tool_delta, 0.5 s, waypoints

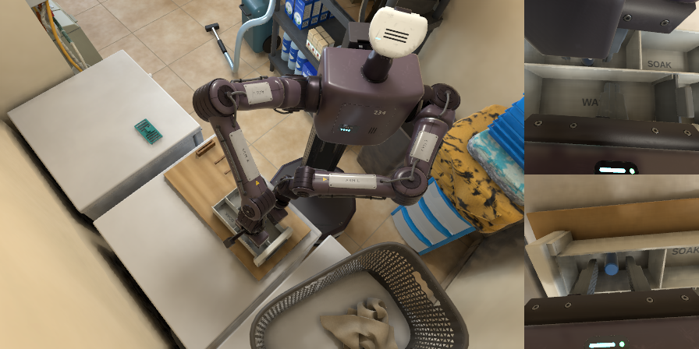R 1 1089 296, 0 100 0, -69 0 72, 40. L 14 1108 356, -51 80 -32, -64 -11 76, 0. Base. Camera 1149, 3 90 44, 100 -3 0

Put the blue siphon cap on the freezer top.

R502500499500500500460 L495498507500499500500
